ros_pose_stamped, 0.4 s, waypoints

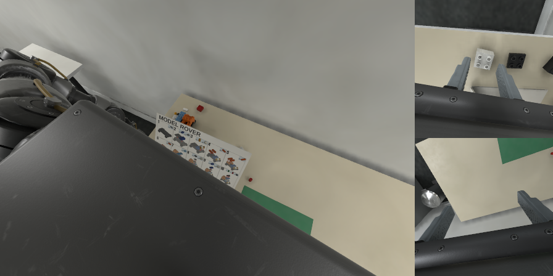R 357 -478 549, 0 0 -100, 0 100 0, 110. L 222 504 46, 0 0 -100, 100 -7 0, 45. Base. Head 32 62. Camera 105 34 830, 40 25 -88, 53 -85 0
right_pose: {position: {x: 0.3572, y: -0.4777, z: 0.5494}, orientation: {x: 0.000, y: 1.000, z: 0.001, w: 0.000}}
right_gripper: {position: 0.1100}
left_pose: {position: {x: 0.2222, y: 0.5038, z: 0.0458}, orientation: {x: -0.732, y: -0.681, z: 0.000, w: 0.000}}
left_gripper: {position: 0.0454}
base: {forward: 0.0000, left: 0.0000, turn_left: 0.000}
head: {pan: 0.557, tilt: 1.080}

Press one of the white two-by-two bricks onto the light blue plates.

right_pose: {position: {x: 0.3571, y: -0.4779, z: 0.5494}, orientation: {x: 0.000, y: 1.000, z: 0.001, w: 0.000}}
left_pose: {position: {x: 0.2223, y: 0.5046, z: 0.0285}, orientation: {x: -0.736, y: -0.677, z: -0.002, w: 0.000}}
base: {forward: -0.0001, left: 0.0001, turn_left: 0.000}
head: {pan: 0.546, tilt: 1.080}
